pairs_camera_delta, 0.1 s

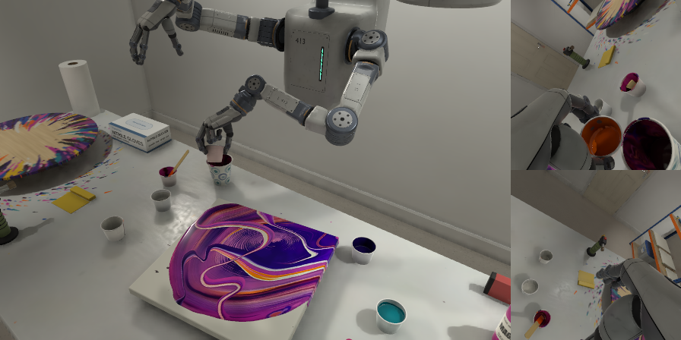R -257 -308 980, 2 83 55, -79 35 -50, 96, tips 15 -12 123, 21 106 124, 4 106 125, -13 107 122, -28 104 102. L -122 -61 1084, -12 93 34, 97 4 24, 44, tips 15 -15 124, 24 -75 125, 6 -73 125, -10 -42 57, -22 -41 52. Camera 683, -2 -83 -55

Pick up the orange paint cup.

L: position x=+7 y=+0 z=+2 rotation rx=-8.0 ry=+0.1 rz=+0.2 grip=-15 thumb thumb_x=+0 thumb_y=-8 thumb_z=-1 index index_x=+0 index_y=+4 index_z=+0 middle middle_x=+0 middle_y=+2 middle_z=+0 ring ring_x=+0 ring_y=+0 ring_z=+0 little little_x=+1 little_y=+1 little_z=+0
